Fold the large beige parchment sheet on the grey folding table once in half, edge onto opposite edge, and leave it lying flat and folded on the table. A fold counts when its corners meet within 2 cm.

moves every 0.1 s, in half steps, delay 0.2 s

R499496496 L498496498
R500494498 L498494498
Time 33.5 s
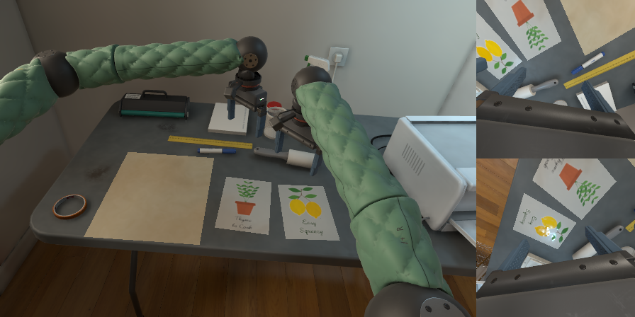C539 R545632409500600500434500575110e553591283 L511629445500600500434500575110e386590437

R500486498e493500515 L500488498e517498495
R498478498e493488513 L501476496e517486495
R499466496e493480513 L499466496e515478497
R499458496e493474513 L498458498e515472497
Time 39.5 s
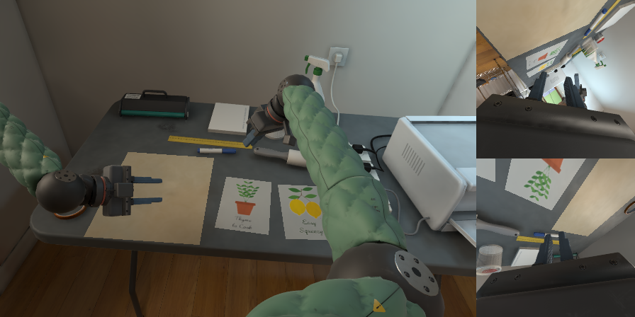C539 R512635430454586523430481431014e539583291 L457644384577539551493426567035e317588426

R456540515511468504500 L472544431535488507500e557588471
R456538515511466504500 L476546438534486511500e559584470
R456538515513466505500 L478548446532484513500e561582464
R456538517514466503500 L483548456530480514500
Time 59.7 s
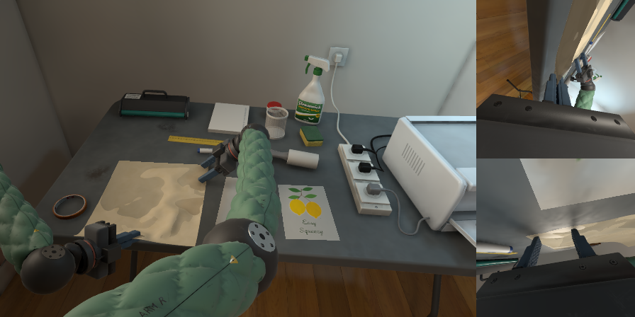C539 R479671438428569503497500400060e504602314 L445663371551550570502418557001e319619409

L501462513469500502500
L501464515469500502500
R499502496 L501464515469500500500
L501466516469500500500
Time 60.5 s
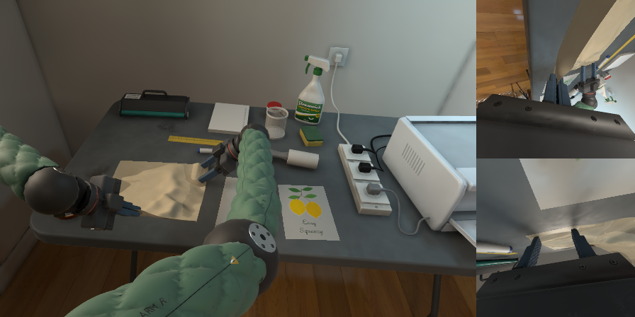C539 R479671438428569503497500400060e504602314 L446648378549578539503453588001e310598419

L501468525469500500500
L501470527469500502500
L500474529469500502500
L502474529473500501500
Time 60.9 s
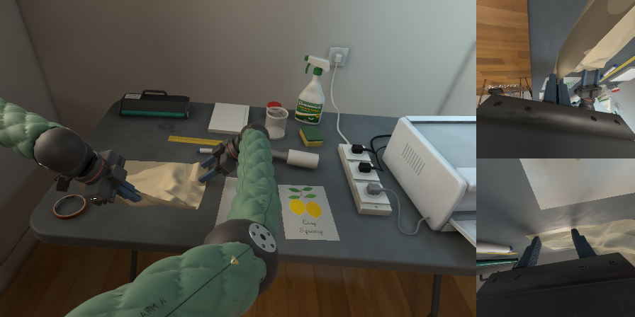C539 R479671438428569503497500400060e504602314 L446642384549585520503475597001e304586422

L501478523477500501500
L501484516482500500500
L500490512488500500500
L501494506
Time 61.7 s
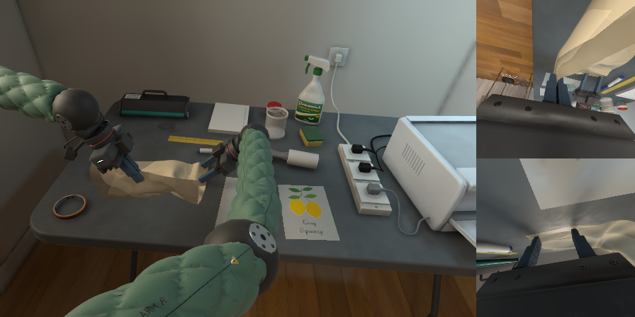C539 R479671438428569503497500400060e504602313 L446637392548588500503498600001e299577423

hold
hold
L500494502494500501500
L500490510487500501500e499484504
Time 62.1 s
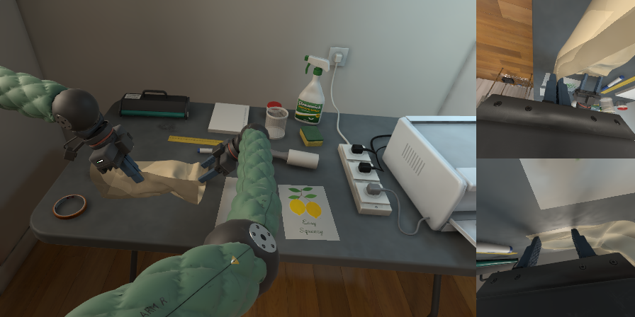C539 R479671438428569503497500400060e504602313 L446637392548588500503498600001e299577423

L500486520484500501500
L501486527480500500500
L502486529475500501500
L501484535473500501500
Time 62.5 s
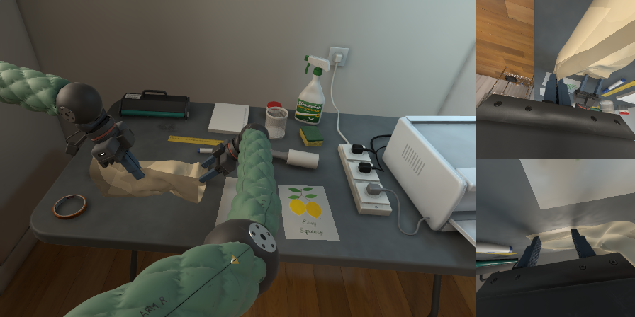C539 R479671438428569503497500400060e504602313 L446635396548587489503510599001e297572424

L500486537473500501500
L500490537473500501500
L502492537475500501500
L502494537475500501500
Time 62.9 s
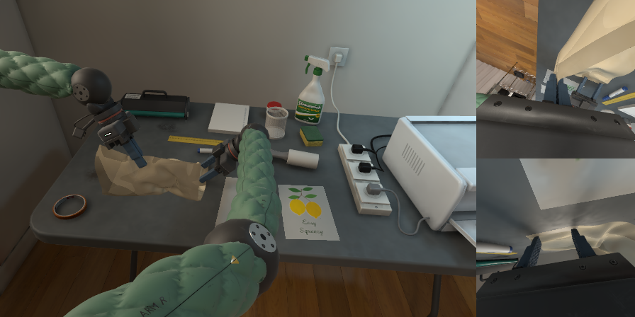C539 R479671438428569503497500400060e504602313 L447633403547584474503528596001e296570424

L501498535473500501500
L501500535473500501500
L502502531477500501500
L501504525481500502500
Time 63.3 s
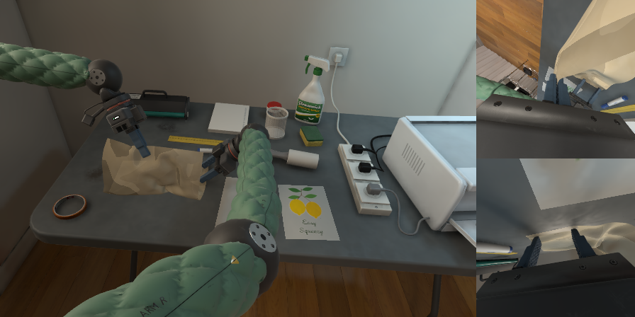C539 R479671438428569503497500400060e504602313 L447632412547578458503547588001e297571424

L500504518485500501500
L500502512490500500500
L499500504
hold
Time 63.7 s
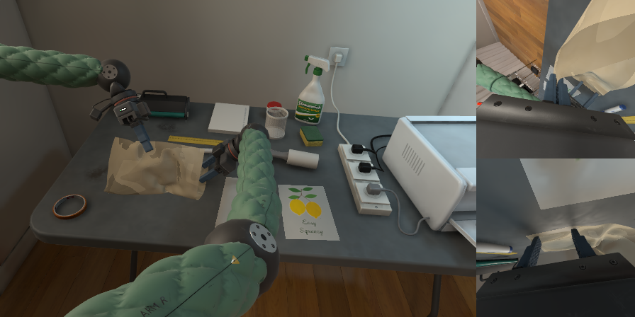C539 R479671438428569503497500400060e504602313 L447634417546571447503558581001e299574424

L500498498500500500500
hold
hold
hold
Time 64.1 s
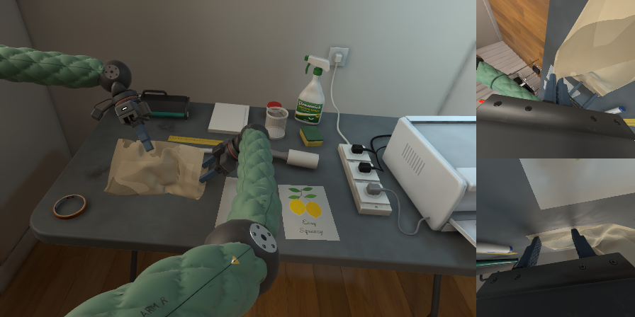C539 R479671438428569503497500400060e504602313 L447634418546571446503559581001e299574424

L499500506496500501500
L499504514490500500500
L500510520484500501500
L503516527479500502500
L502522531475500501500
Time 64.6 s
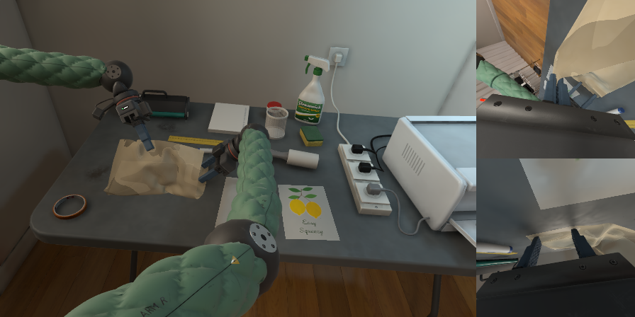C539 R479671438428569503497500400060e504602313 L447635420546568443503563577001e301576424

L501526535475498501500
L500532537473498501500
L500534537473500501500e549546502
L500538537473500501500e554548503
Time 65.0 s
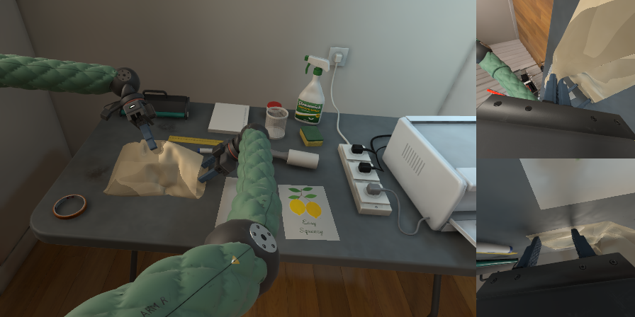C539 R479671438428569503497500400060e504602313 L448642429546554430502579562001e306584424

L502542537475500501500e557552500
L500544529477500501500e556554495
L501540523481500502500e552546495
L501532516485500501500e547536498
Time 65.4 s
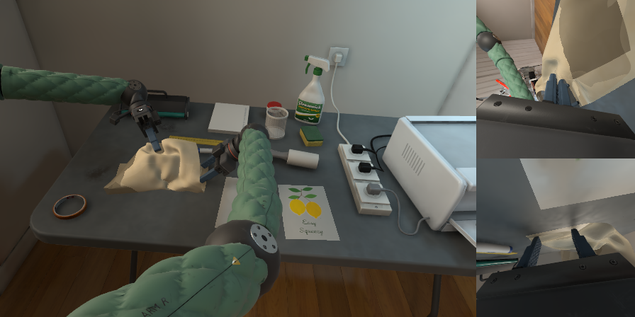C539 R479671438428569503497500400060e504602313 L448650437546541421502588547001e315593424

L500522510490500500500e537530498
L499510504
hold
hold
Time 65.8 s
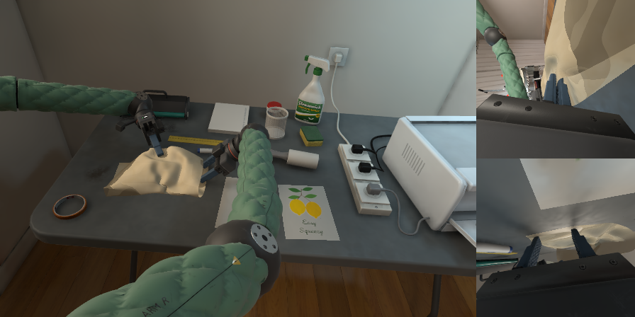C539 R479671438428569503497500400060e505602313 L448657440545533417501593538001e320598423

L500496498
hold
hold
R515486495
R530468492500502498500e503474513
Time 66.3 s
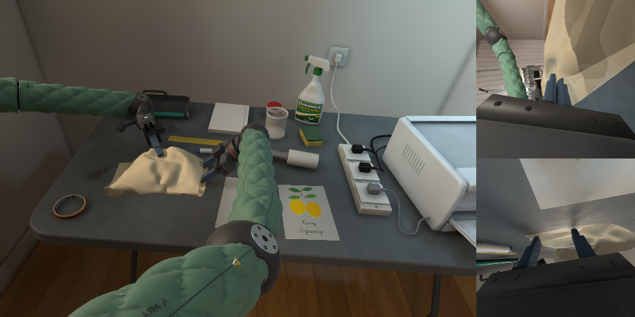C539 R479671438428569503497500400060e505602313 L448657441545533417501593538001e320598423

R541446490497512495500
R542434486492522490500
R534436483488528487500
R522440482486532487500
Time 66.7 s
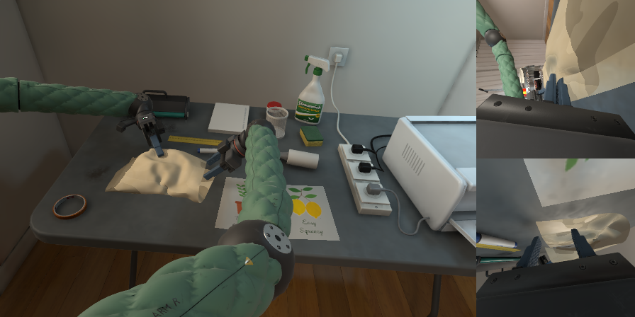C539 R486664437430571506490498400060e515599307 L448657441545533417501593538001e320597423

R509448477486532487500e544476476
R499450473486530489500
R492456472486530489500
R482462468486530487500
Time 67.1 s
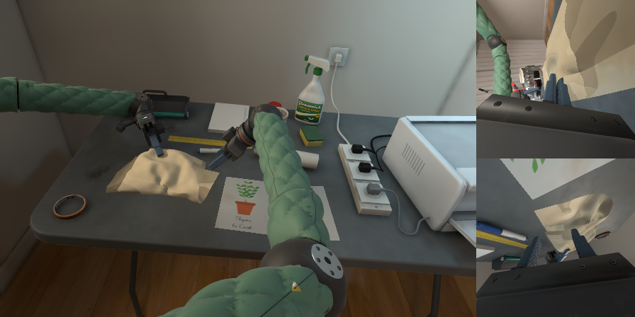C539 R490652432440579513467490406060e528594297 L448657441545533417501593538001e320597423

R474466466486530487500
R469470465486532489493
R461476463486532489500
R457480462486530487487e510478500
